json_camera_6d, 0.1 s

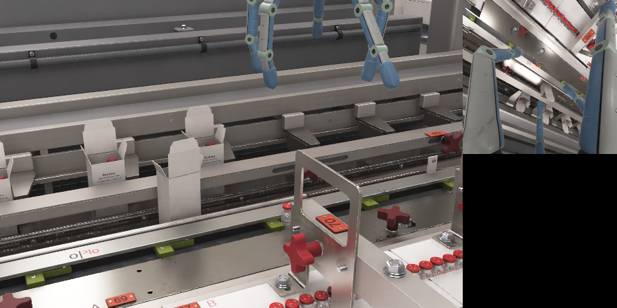R 93 -99 706, -5 93 36, -99 0 -14, 120, tips 0 -72 192, 138 -45 166, 37 51 192, -37 51 192, -138 -45 166. Camera 381, -1 -93 -36
{"arm": {"position": [0.093, -0.099, 0.706], "rotation": [0.128, 0.362, -0.923, -0.990, 0.000, -0.138], "gripper": 0.120, "thumb": [0.000, -0.072, 0.192], "index": [0.138, -0.045, 0.166], "middle": [0.037, 0.051, 0.192], "ring": [-0.037, 0.051, 0.192], "little": [-0.138, -0.045, 0.166]}}

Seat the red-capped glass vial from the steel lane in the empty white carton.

{"arm": {"position": [0.090, -0.096, 0.710], "rotation": [0.049, 0.361, -0.931, -0.997, -0.042, -0.069], "gripper": 0.102, "thumb": [0.000, -0.063, 0.192], "index": [0.138, -0.044, 0.166], "middle": [0.030, 0.042, 0.192], "ring": [-0.030, 0.042, 0.192], "little": [-0.138, -0.044, 0.166]}}
